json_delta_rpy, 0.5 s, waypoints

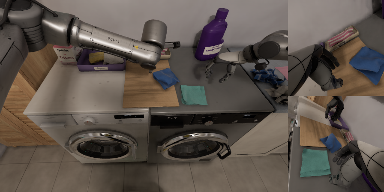R 620 -330 118, 3 4 -100, 62 78 5, 39, tips 14 23 134, 25 79 135, 7 79 135, -11 79 131. L 679 -29 134, 0 0 -100, -98 -20 0, 36, tips 14 -24 134, 25 -77 135, 6 -77 135, -11 -78 131. Base. Head 0 49. Camera 134 -3 547, 66 0 -76, 0 -100 0

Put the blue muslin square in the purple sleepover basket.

{"right": {"position": {"x": -0.2, "y": 0.3, "z": 0.3}, "thumb": {"thumb_x": -0.3, "thumb_y": 0.5, "thumb_z": 0.0}, "index": {"index_x": 0.0, "index_y": -0.2, "index_z": 0.0}, "middle": {"middle_x": 0.0, "middle_y": -0.5, "middle_z": 0.0}, "ring": {"ring_x": 0.0, "ring_y": -0.4, "ring_z": 0.0}}, "left": {"position": {"x": 65.4, "y": -22.6, "z": -60.1}, "rotation": {"roll": -0.1, "pitch": 0.1, "yaw": 34.3}, "grip": 0.34, "thumb": {"thumb_x": -0.3, "thumb_y": -0.4, "thumb_z": 0.0}, "index": {"index_x": 0.0, "index_y": 0.2, "index_z": 0.0}, "middle": {"middle_x": 0.0, "middle_y": -0.1, "middle_z": 0.0}, "ring": {"ring_x": 0.0, "ring_y": 0.2, "ring_z": 0.0}}, "base": {"forward": 0.1, "left": 0.0, "turn_left": 0.0}}
